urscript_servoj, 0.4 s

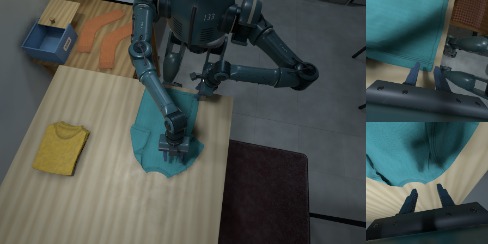R joints 92 -12 -91 34 -104 70 -141, 662 74 95, 44 7 -89, -18 98 -1, 49. L joints 94 52 -93 134 -88 68 -3, 326 93 76, 4 -35 -94, -100 -9 -1, 36. Torso joints 261. Base. Camera 774 118 884, -33 -6 -94, -28 96 4
servoj([1.6068, -0.2118, -1.5930, 0.5981, -1.8178, 1.2163, -2.4683]) # right
rq_move(141) # right
servoj([1.6382, 0.8992, -1.6244, 2.3350, -1.5292, 1.1861, -0.0495]) # left
rq_move(172) # left
set_torso([0.261])
set_base([0.000, 0.000, 0.0000])

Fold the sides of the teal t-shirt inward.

servoj([1.6082, -0.2347, -1.5717, 0.6683, -1.7670, 1.2840, -2.5241]) # right
rq_move(172) # right
set_base([0.000, 0.000, 0.0002])
